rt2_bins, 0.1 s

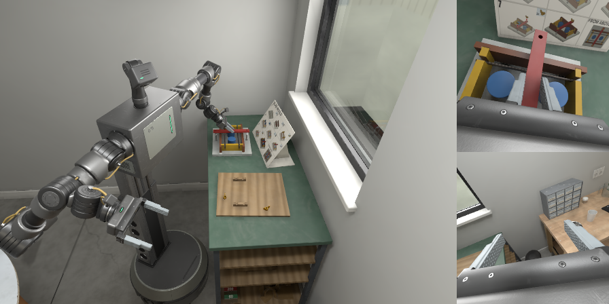R 460 -473 557, 93 21 -31, 21 -98 -1, 110. L 187 681 112, 63 31 -71, 44 -90 0, 27. Base. Camera 853 -840 1229, -32 71 -62, 91 42 0

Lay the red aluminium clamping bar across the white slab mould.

0 128 128 128 128 128 128 0 128 128 124 128 128 128 255 128 128 128
